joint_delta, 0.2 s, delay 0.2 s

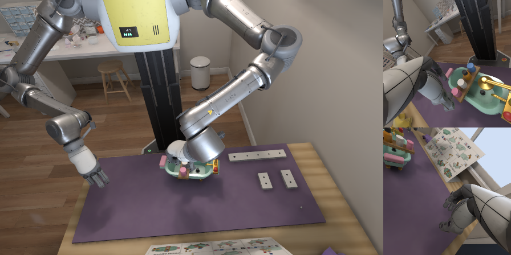R joints 24 53 -60 115 24 -48 38, 536 -195 120, 0 0 -100, 82 57 0, 39, tips 14 23 134, 26 78 135, 7 79 135, -11 44 71. L joints 63 46 -79 94 115 -64 -84, 539 123 175, -1 -3 -100, 65 76 -3, 21, tips 15 -25 122, 17 -77 124, 7 -47 79, -11 -43 70. Torso joints 895. Base. Camera 947 163 780, -69 1 -72, 6 100 -5

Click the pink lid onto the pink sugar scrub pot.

R500500500500500500500501t500500500m500500500r500500499 L535537533552528467544499t500499500i500501500m500500501r500500502 B500500500
